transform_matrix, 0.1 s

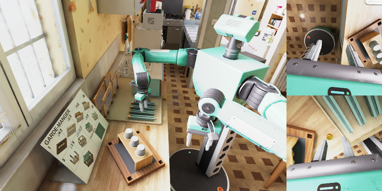R 488 -165 145, -8 5 -100, -84 -54 4, 36. L 483 302 298, 0 -1 -100, 77 -64 0, 63. Base. Camera 896 623 837, -37 -74 -56, -90 43 4
right matrix: 0.536 -0.841 -0.079 0.488 -0.840 -0.540 0.053 -0.165 -0.087 0.038 -0.996 0.145; gripper: 0.036
left matrix: 0.635 0.772 -0.004 0.483 0.772 -0.635 -0.008 0.302 -0.009 0.002 -1.000 0.298; gripper: 0.063
base: 0.000 0.000 0.000

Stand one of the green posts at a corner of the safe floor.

right matrix: 0.771 -0.636 -0.031 0.473 -0.636 -0.772 0.015 -0.189 -0.033 0.008 -0.999 0.125
left matrix: 0.635 0.772 -0.004 0.484 0.772 -0.635 -0.008 0.302 -0.009 0.002 -1.000 0.298
